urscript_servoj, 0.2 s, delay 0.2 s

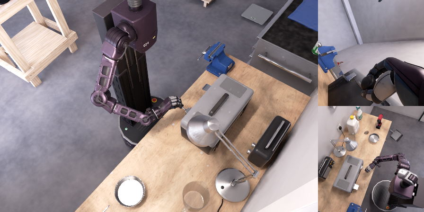R joints -3 42 -25 94 -25 53 41, 389 -97 1011, 51 75 -41, -7 52 85, 26, tips 12 17 104, 18 55 105, 3 57 105, -11 53 102, -23 53 92. Torso joints 830. Camera 819 -704 2183, -36 38 -85, 77 64 -4
servoj([-0.0506, 0.7354, -0.4446, 1.6420, -0.4375, 0.9164, 0.7148])
rq_move(172)
set_thumb([0.012, 0.017, 0.104])
set_index([0.018, 0.055, 0.105])
set_middle([0.003, 0.057, 0.105])
set_ring([-0.011, 0.053, 0.102])
set_little([-0.023, 0.053, 0.092])
set_torso([0.830])

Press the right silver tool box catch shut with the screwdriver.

servoj([-0.0500, 0.7325, -0.4470, 1.6424, -0.4394, 0.9140, 0.7135])
rq_move(219)
set_thumb([0.013, 0.050, 0.092])
set_index([0.017, 0.038, 0.099])
set_middle([0.003, 0.047, 0.101])
set_ring([-0.010, 0.049, 0.100])
